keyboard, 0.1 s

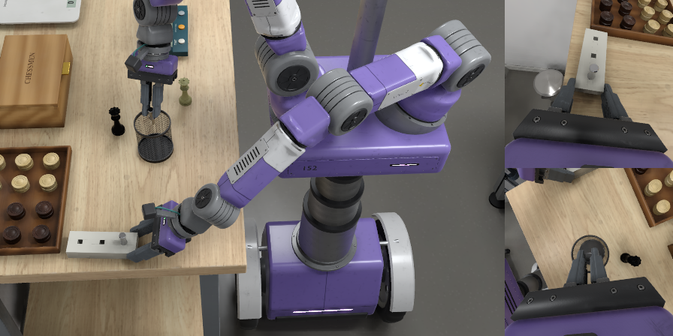R -185 1117 973, -8 90 -43, -98 0 19, 12. L -201 1229 704, -74 67 1, 1 0 100, 49. Camera 1251, 2 81 59, 100 -3 0

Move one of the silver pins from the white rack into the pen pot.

R> f8 x12 L> x10
